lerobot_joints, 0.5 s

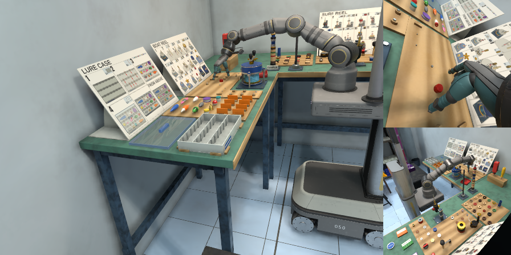R joints 24 54 33 55 5 55 -60, 644 21 840, 0 0 -100, 64 77 0, 59, tips 13 -9 104, 13 89 104, 5 37 62. Torso joints 411. Base. Camera 166 1420 1223, 41 -81 -42, -91 -40 -11
{"j1.pos": 23.7, "j2.pos": 54.0, "j3.pos": 33.4, "j4.pos": 54.6, "j5.pos": 5.2, "j6.pos": 55.0, "j7.pos": -59.8, "grip.pos": 73, "thumb_x.pos": 13.3, "thumb_y.pos": -8.9, "thumb_z.pos": 103.7, "index_x.pos": 12.9, "index_y.pos": 88.6, "index_z.pos": 104.0, "middle_x.pos": 5.2, "middle_y.pos": 36.6, "middle_z.pos": 62.2, "t1.pos": 411.0, "forward.pos": 0.0, "left.pos": 0.0, "turn_left.pos": 0.0}

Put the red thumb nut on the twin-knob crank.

{"j1.pos": 23.7, "j2.pos": 54.6, "j3.pos": 33.4, "j4.pos": 54.5, "j5.pos": 5.2, "j6.pos": 54.7, "j7.pos": -60.1, "grip.pos": 44, "thumb_x.pos": 13.1, "thumb_y.pos": 9.0, "thumb_z.pos": 104.6, "index_x.pos": 12.9, "index_y.pos": 72.1, "index_z.pos": 105.5, "middle_x.pos": 5.2, "middle_y.pos": 36.9, "middle_z.pos": 61.5, "t1.pos": 411.0, "forward.pos": 0.2, "left.pos": -0.1, "turn_left.pos": 0.0}
